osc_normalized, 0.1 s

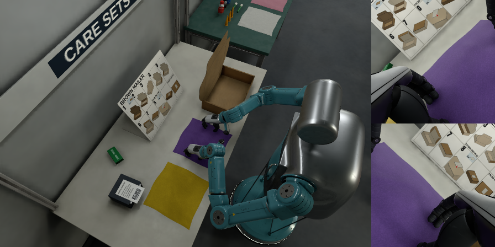R 505 -93 15, 0 0 -100, 100 -4 0, 40, tips 15 20 124, 21 74 125, 4 74 125. L 513 100 15, 0 0 -100, -100 4 0, 40, tips 15 -19 125, 21 -74 125, 4 -74 125. Base. Camera 327 614 1228, 22 -47 -85, -90 -43 0

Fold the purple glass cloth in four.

[0.001, 0.000, -0.009, 0.000, 0.000, 0.000, 0.18, 0.000, 0.000, 0.000, 0.000, 0.000, 0.000, 0.000, 0.000, 0.000, 0.000, 0.000, -0.003, 0.000, 0.000, 0.000, 0.17, 0.000, 0.000, 0.000, 0.000, 0.000, 0.000, 0.000, 0.000, 0.000, 0.000, 0.000, 0.000]
